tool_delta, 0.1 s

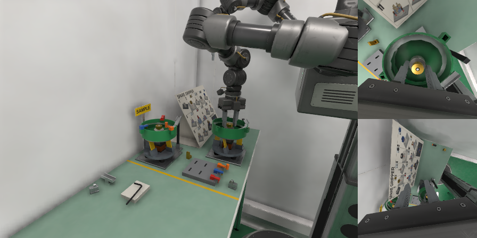R 213 -1 1062, 0 100 0, 100 0 -1, 36. L 237 285 784, 0 100 0, 97 0 24, 42. Base. Camera 442, 0 32 95, 100 -1 0

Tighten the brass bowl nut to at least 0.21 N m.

R500500500 L500500500500500501463 B500500500
